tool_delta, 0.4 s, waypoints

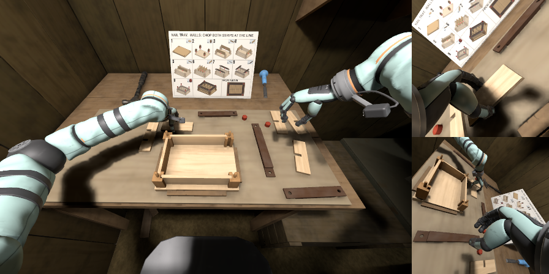R 242 279 290, 0 100 0, -82 0 58, 22, tips 12 22 105, 20 57 105, 5 56 105. L -136 439 427, 0 100 0, -4 0 -100, 45, tips 13 -11 104, 20 -68 105, 5 -68 105. Base. Head 1 42. Camera 463, 0 77 64, 100 0 0

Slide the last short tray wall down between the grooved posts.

R500500500500500500518t500491500i500509500m500509500 L502501478499501499485t502474494i499513498m500513497 B500500500 E500500
